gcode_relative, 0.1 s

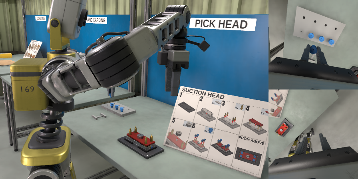R 379 -278 372, 0 0 -100, 0 -100 0, 40. L 279 521 117, 0 1 -100, 59 -81 -1, 22. Base. Camera 133 -929 563, 19 94 -27, 98 -19 3

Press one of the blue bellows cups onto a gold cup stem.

T2 G91 G1 X5.9 Y-22.9 Z0.0 A0.0 B0.0 C0.0 S0.1
